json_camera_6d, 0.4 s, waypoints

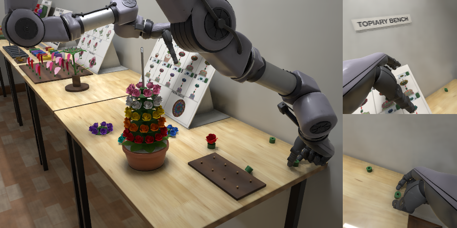R 341 128 855, -26 76 60, 86 -11 50, 16, tips 15 25 124, 22 68 125, 5 43 75, -11 40 66, -27 38 60. L 57 -215 1047, 64 76 13, -75 65 -10, 96, tips 15 12 123, 26 -105 124, 5 -106 125, -16 -106 122, -40 -102 103. Base. Camera 468, 0 -92 -39
{"right": {"position": [0.341, 0.128, 0.855], "rotation": [-0.445, -0.646, 0.620, 0.858, -0.110, 0.501], "gripper": 0.016, "thumb": [0.015, 0.025, 0.124], "index": [0.022, 0.068, 0.125], "middle": [0.005, 0.043, 0.075], "ring": [-0.011, 0.040, 0.066], "little": [-0.027, 0.038, 0.060]}, "left": {"position": [0.057, -0.215, 1.047], "rotation": [0.158, 0.035, -0.987, -0.750, 0.654, -0.097], "gripper": 0.096, "thumb": [0.015, 0.012, 0.123], "index": [0.026, -0.105, 0.124], "middle": [0.005, -0.106, 0.125], "ring": [-0.016, -0.106, 0.122], "little": [-0.040, -0.102, 0.103]}, "base": [0.000, 0.000, 0.000]}

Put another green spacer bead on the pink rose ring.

{"right": {"position": [0.343, 0.128, 0.854], "rotation": [-0.445, -0.645, 0.621, 0.859, -0.111, 0.501], "gripper": 0.015, "thumb": [0.015, 0.025, 0.125], "index": [0.022, 0.068, 0.126], "middle": [0.005, 0.043, 0.075], "ring": [-0.011, 0.040, 0.067], "little": [-0.027, 0.038, 0.059]}, "left": {"position": [0.057, -0.216, 1.047], "rotation": [0.158, 0.035, -0.987, -0.750, 0.654, -0.097], "gripper": 0.096, "thumb": [0.015, 0.012, 0.123], "index": [0.026, -0.105, 0.124], "middle": [0.005, -0.106, 0.125], "ring": [-0.016, -0.106, 0.122], "little": [-0.040, -0.102, 0.103]}, "base": [0.000, 0.000, 0.000]}
